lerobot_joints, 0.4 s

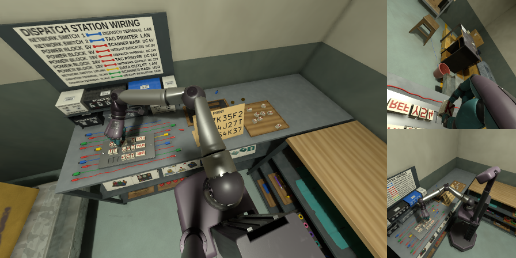R joints 1 75 75 67 -25 78 -105, 445 386 168, -2 23 -97, -91 40 12, 12, tips 15 29 124, 15 66 125, 7 45 62, -10 43 56, -22 42 50. Torso joints 759. Base. Camera 11 132 773, 53 -18 -83, -32 -95 0
{"j1.pos": 0.7, "j2.pos": 75.3, "j3.pos": 75.5, "j4.pos": 66.7, "j5.pos": -25.2, "j6.pos": 78.2, "j7.pos": -104.8, "grip.pos": 13, "thumb_x.pos": 14.9, "thumb_y.pos": 28.6, "thumb_z.pos": 124.2, "index_x.pos": 14.9, "index_y.pos": 66.0, "index_z.pos": 125.0, "middle_x.pos": 6.7, "middle_y.pos": 45.5, "middle_z.pos": 62.4, "ring_x.pos": -10.1, "ring_y.pos": 43.3, "ring_z.pos": 55.8, "little_x.pos": -22.0, "little_y.pos": 41.9, "little_z.pos": 50.4, "t1.pos": 758.7, "forward.pos": 0.0, "left.pos": 0.0, "turn_left.pos": 0.0}

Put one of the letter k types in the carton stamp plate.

{"j1.pos": -19.6, "j2.pos": 87.9, "j3.pos": 72.8, "j4.pos": 41.1, "j5.pos": -31.2, "j6.pos": 90.9, "j7.pos": -121.5, "grip.pos": 0, "thumb_x.pos": 16.1, "thumb_y.pos": 45.8, "thumb_z.pos": 119.2, "index_x.pos": 17.2, "index_y.pos": 50.7, "index_z.pos": 120.2, "middle_x.pos": 6.7, "middle_y.pos": 45.5, "middle_z.pos": 62.3, "ring_x.pos": -10.2, "ring_y.pos": 43.5, "ring_z.pos": 55.6, "little_x.pos": -21.7, "little_y.pos": 41.9, "little_z.pos": 50.3, "t1.pos": 758.3, "forward.pos": 0.0, "left.pos": -0.1, "turn_left.pos": 0.0}
